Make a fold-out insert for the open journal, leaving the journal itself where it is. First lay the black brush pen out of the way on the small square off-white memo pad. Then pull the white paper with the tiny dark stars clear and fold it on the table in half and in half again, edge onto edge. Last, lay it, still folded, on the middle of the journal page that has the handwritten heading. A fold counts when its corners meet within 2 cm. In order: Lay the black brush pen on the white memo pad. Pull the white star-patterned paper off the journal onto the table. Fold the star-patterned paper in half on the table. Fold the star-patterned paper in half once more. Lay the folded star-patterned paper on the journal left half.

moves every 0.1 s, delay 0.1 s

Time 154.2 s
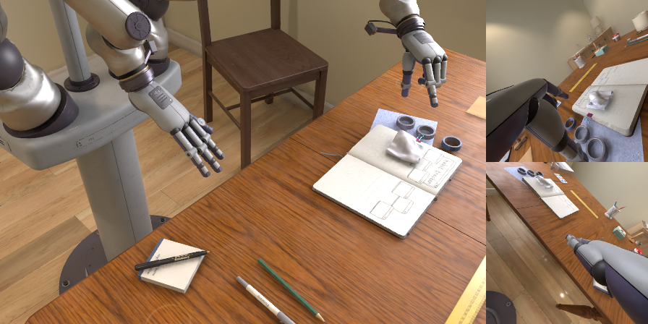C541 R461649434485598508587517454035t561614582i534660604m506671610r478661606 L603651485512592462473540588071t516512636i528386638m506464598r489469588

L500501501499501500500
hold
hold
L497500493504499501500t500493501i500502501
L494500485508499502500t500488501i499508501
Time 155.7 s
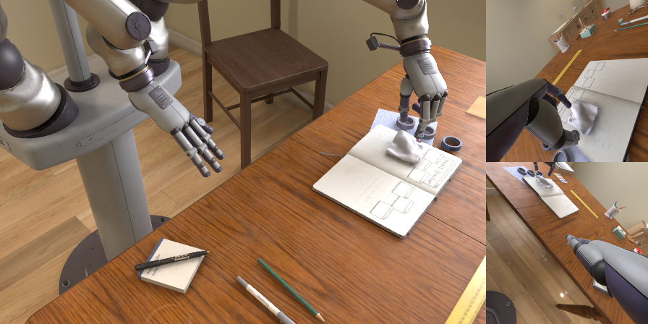C541 R461649434485598508587517454035t561614582i534660604m506671610r478661606 L593656462501600496466504594019t517476637i525417639m505464598r489469588

L497507493t501490498i499513497m500501498r500501498
L499502497501500500500t500499500i500505500m500500501r500500501
Lt500498500m500500501r500500501
Lt500494499i499506499m500500499r500500499
Lt499500500i500499500m500499500r500499500
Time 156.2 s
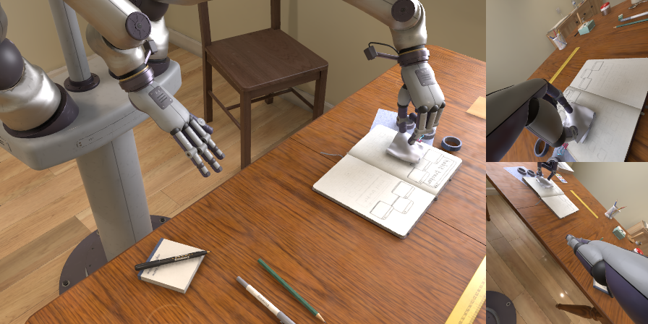C541 R461649434485598508587517454035t561614582i534660604m505671610r478661606 L592658459500600499466501594009t517471636i524427638m506464598r489470588

L501506501i500499500
L502511502m500500501r500500501
L502513502
L501511501i500499500
L500510501
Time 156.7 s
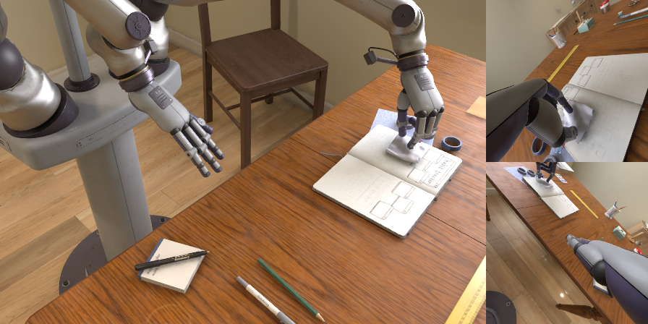C541 R461649434485598508587517454035t561614582i534660604m506671610r478661606 L593663460500600499466501594009t516471636i524427638m505464599r489469588

L500509501
L500509500
L500508500
Lt501501501
hold
